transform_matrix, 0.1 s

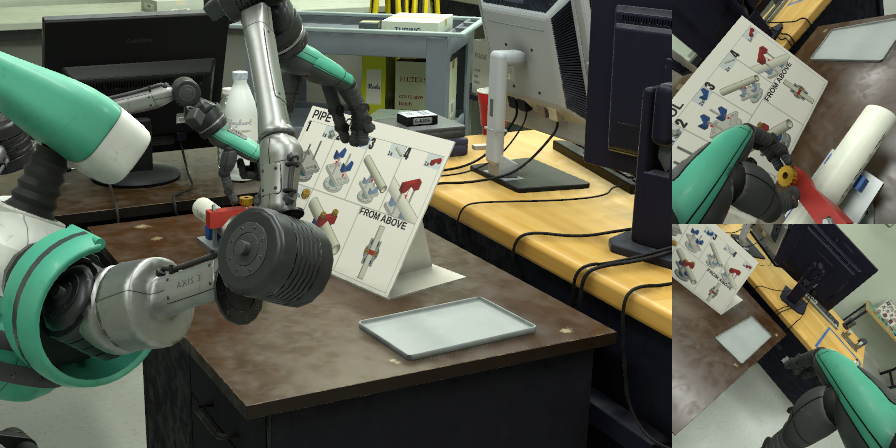R 429 -285 385, 0 0 -100, 100 0 0, 96, tips 15 -12 123, 21 106 124, 4 106 125, -13 107 122, -28 104 102. L 699 250 147, 0 1 -100, -82 57 1, 26, tips 15 -27 124, 23 -68 125, 6 -69 125, -10 -41 65, -21 -39 59. Base. Camera -452 -1378 700, 62 73 -29, 77 -64 0
right matrix: 0.000 1.000 0.000 0.429 1.000 0.000 0.000 -0.285 0.000 0.000 -1.000 0.385; gripper: 0.096; thumb: 0.015 -0.012 0.123; index: 0.021 0.106 0.124; middle: 0.004 0.106 0.125; ring: -0.013 0.107 0.122; little: -0.028 0.104 0.102
left matrix: -0.571 -0.821 -0.001 0.699 -0.821 0.571 0.015 0.250 -0.011 0.009 -1.000 0.147; gripper: 0.026; thumb: 0.015 -0.027 0.124; index: 0.023 -0.068 0.125; middle: 0.006 -0.069 0.125; ring: -0.010 -0.041 0.065; little: -0.021 -0.039 0.059
base: 0.000 0.000 0.000

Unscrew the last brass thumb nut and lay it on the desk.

right matrix: 0.000 1.000 0.000 0.429 1.000 0.000 0.000 -0.286 0.000 0.000 -1.000 0.385
left matrix: -0.882 -0.472 -0.001 0.700 -0.472 0.882 0.003 0.250 0.000 0.004 -1.000 0.146; gripper: 0.022; thumb: 0.015 -0.028 0.125; index: 0.024 -0.066 0.125; middle: 0.006 -0.067 0.126; ring: -0.010 -0.041 0.066; little: -0.021 -0.039 0.060
